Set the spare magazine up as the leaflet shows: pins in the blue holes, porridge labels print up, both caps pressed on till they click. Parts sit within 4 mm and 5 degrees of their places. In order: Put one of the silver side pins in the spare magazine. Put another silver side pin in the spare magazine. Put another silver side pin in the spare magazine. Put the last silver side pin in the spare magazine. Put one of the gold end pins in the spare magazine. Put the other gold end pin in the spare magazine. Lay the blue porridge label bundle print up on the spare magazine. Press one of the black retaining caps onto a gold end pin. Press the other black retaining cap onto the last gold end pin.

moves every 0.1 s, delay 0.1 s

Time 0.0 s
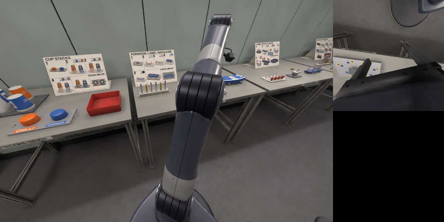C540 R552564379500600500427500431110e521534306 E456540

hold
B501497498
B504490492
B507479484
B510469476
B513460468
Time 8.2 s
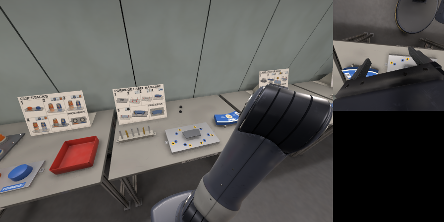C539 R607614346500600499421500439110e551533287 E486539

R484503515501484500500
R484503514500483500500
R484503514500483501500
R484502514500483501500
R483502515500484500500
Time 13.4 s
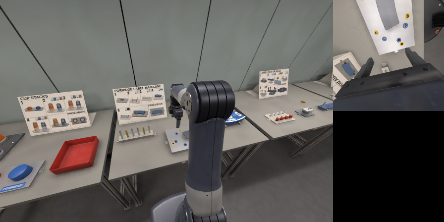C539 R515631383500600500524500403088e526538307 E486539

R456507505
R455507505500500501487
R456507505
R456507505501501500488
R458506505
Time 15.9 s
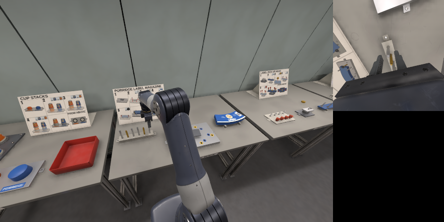C539 R472645389500600500524500403035e506550320 E486539

R498524500
R498522500500499500497
R499516499
R499509499
R500504499
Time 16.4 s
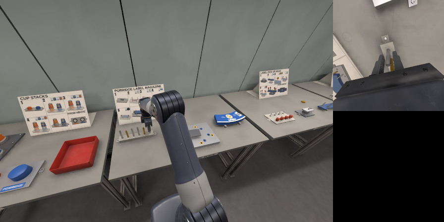C539 R470657390500600500524500403026e503555324 E486539

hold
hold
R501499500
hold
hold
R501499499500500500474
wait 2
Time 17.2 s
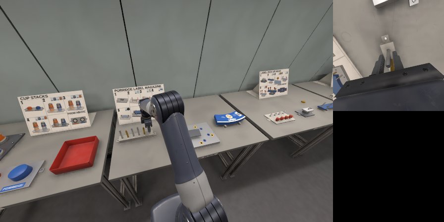C539 R470658390500600500524500403024e503555325 E486539

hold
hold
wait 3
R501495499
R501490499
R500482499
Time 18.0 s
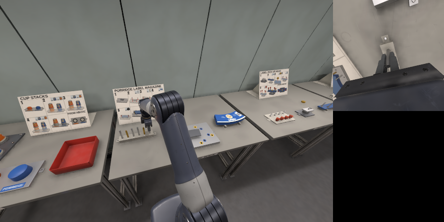C539 R470657390500600500524500403011e503555324 E486539

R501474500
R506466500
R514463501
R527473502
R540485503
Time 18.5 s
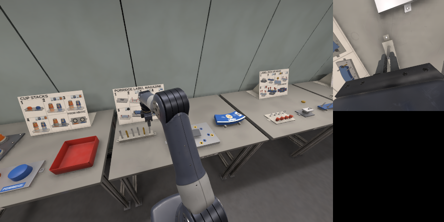C539 R473643390500600500524500403011e506550320 E486539

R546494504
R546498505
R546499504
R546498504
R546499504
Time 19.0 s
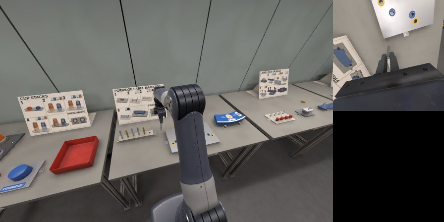C539 R496639392500600500524500403011e517546318 E486539

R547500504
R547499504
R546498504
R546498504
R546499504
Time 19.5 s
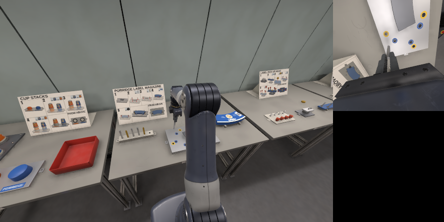C539 R520639395500600500524500403011e527544318 E486539

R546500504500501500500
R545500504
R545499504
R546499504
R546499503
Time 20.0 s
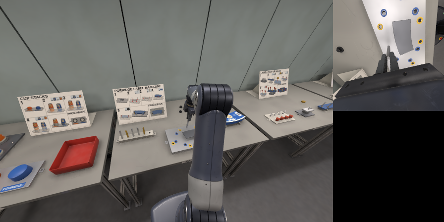C539 R545639397500600500524500403011e537546320 E486539

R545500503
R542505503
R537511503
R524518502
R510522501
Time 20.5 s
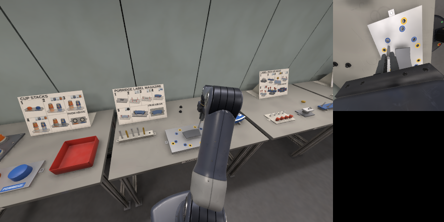C539 R568641399499600500524500403011e547551324 E486539

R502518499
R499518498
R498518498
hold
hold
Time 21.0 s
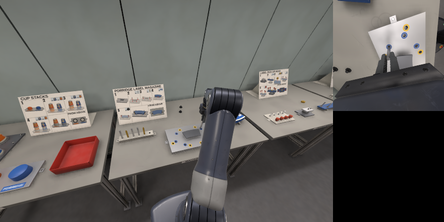C539 R572646400500600501523501403011e549553327 E486539

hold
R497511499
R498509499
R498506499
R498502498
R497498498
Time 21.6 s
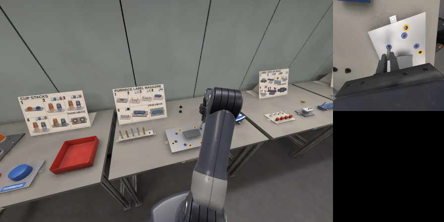C539 R572646400500600501523500403011e549553326 E486539

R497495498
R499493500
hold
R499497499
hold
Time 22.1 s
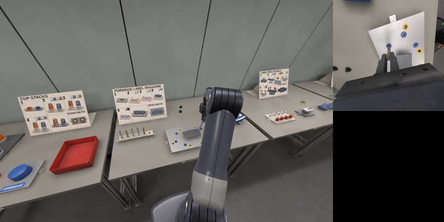C539 R571645400500600500524500403011e549552326 E486539

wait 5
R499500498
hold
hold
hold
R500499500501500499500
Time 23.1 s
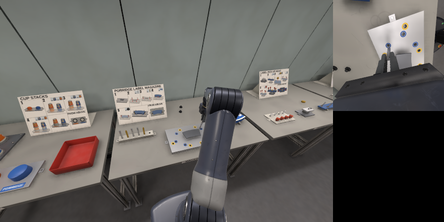C539 R571645399500600500524500403011e549552325 E486539

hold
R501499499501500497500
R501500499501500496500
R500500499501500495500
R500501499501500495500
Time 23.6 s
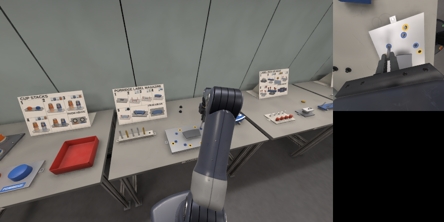C539 R571645400504600501524500403011e548551325 E486539

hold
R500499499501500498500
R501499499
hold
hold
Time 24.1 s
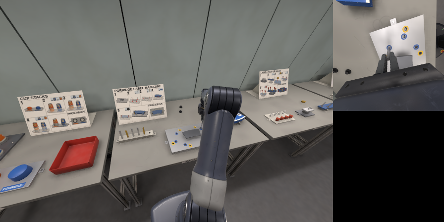C539 R571645400509600503524501403011e546550324 E486539

hold
R501500499
hold
R501501499
R501502499
R501503499
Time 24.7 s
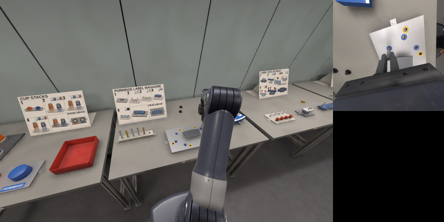C539 R572646400509600503524501403011e547550324 E486539

R500503499
R500503499
R500503499
R500503499
hold
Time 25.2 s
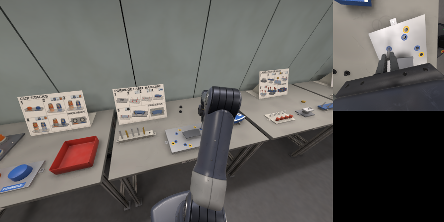C539 R572648400509600503524501403011e547551325 E486539

R500501499
hold
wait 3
R501500499
R501502499
R501503499
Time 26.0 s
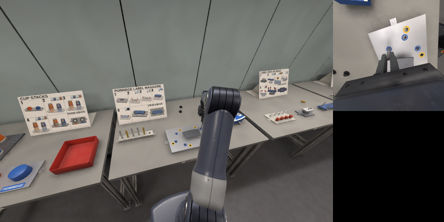C539 R572649400509600503524501403011e547551325 E486539

R500504499
R500504499
R500504499
R501503499
R501502499
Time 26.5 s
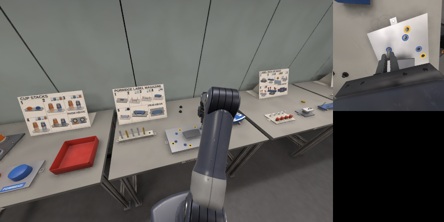C539 R572651400509600503524501403011e547552326 E486539

hold
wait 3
R500503500500500499521
hold
hold
R501499499500500500500
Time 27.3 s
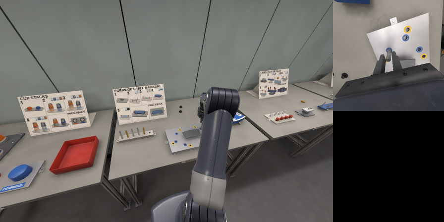C539 R572652400510599503524500403025e547553326 E486539

hold
R500499499
hold
hold
hold
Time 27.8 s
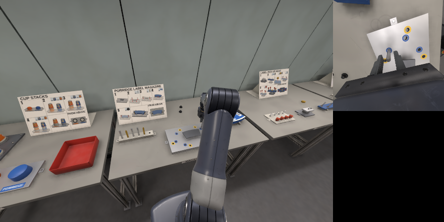C539 R572652400510600503524500403032e547553327 E486539

R500495499
R500490499
R500482499
R498475498
R491470497
R482470496
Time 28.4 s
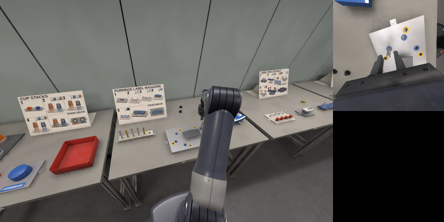C539 R572645399510600503524500403032e546550324 E486539

R469479495499500501500
R460491495
R455498495500500501500
R456500494500500501500
R455500493500500502500
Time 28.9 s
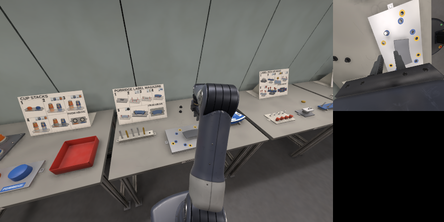C539 R554636398509600502524500403032e539545319 E486539

R455499493
R455499493
R456499493499500501500
R456499494499500502500
R456499494
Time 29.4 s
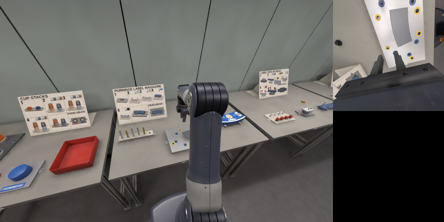C539 R530636394507600502524500403032e529543316 E486539

R455499493500500502500
R456499493
R457499494
R455499494500500502500
R454499493
